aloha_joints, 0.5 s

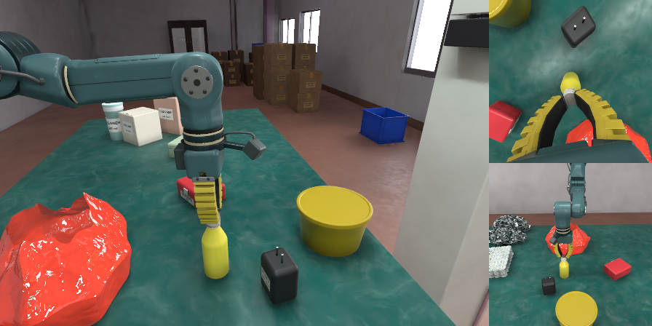R joints 4 -30 51 71 0 -91 9, 302 -83 133, 1 0 -100, -22 -98 0, 18. Torso joints 452. Camera 290 -516 426, 15 90 -42, 98 -18 -3
[0.073, -0.517, 0.885, 1.237, 0.001, -1.594, 0.150, 0.20, 0.452]

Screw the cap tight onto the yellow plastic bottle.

[0.070, -0.520, 0.856, 1.220, 0.000, -1.550, 0.188, 0.15, 0.451]
